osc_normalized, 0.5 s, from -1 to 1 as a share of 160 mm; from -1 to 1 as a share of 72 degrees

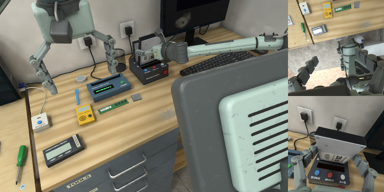R 782 -169 150, 93 0 -36, 0 -100 2, 101. L 445 184 329, 0 0 -100, 0 -100 0, 116. Camera 97 219 579, 66 -33 -68, -48 -88 -4

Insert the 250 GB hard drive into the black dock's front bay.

[-0.027, 0.006, -0.045, 0.008, 0.008, 0.000, -0.52, 0.000, -0.001, 0.000, 0.000, 0.000, 0.000, -1.00]
